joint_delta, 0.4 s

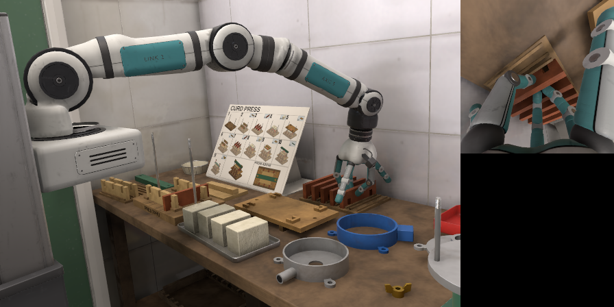R joints 21 78 41 11 65 -111, 745 -214 51, 1 17 -98, 9 98 17, 18, tips 0 -17 147, 113 -37 129, 10 14 146, -10 14 147, -113 -36 129. Torso joints 754. Base. Camera -243 -822 423, 65 73 -21, 73 -68 -9

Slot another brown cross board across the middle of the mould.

R500499501500499500494t500504500i500500500m499498501r503496500l501500500 B500500500
